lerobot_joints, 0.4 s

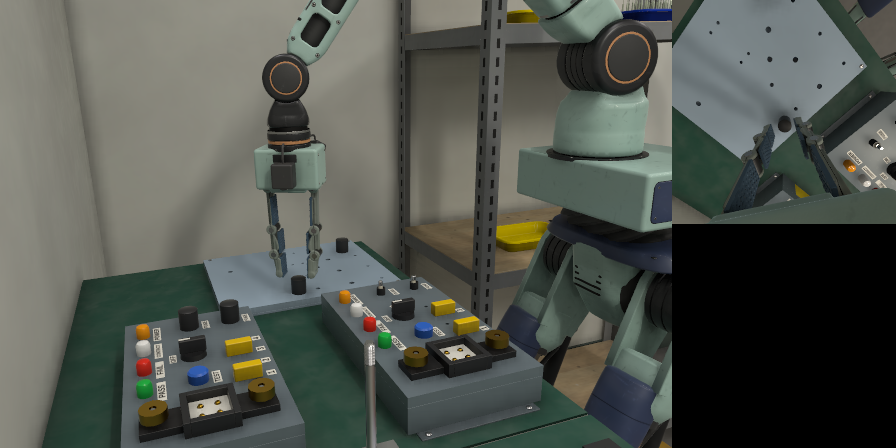R joints 9 40 -3 105 3 36 -73, 508 -97 50, 0 0 -100, -86 50 0, 37. Torso joints 380. Base. Camera 713 704 348, -31 -91 -28, -94 33 -3
{"j1.pos": 9.3, "j2.pos": 39.9, "j3.pos": -2.7, "j4.pos": 104.6, "j5.pos": 2.7, "j6.pos": 35.7, "j7.pos": -73.4, "grip.pos": 27, "t1.pos": 379.8, "forward.pos": 0.0, "left.pos": 0.0, "turn_left.pos": 0.0}

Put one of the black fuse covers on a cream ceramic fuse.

{"j1.pos": 9.3, "j2.pos": 40.7, "j3.pos": -2.6, "j4.pos": 104.8, "j5.pos": 2.7, "j6.pos": 34.7, "j7.pos": -73.3, "grip.pos": 27, "t1.pos": 379.8, "forward.pos": -0.1, "left.pos": 0.1, "turn_left.pos": 0.0}
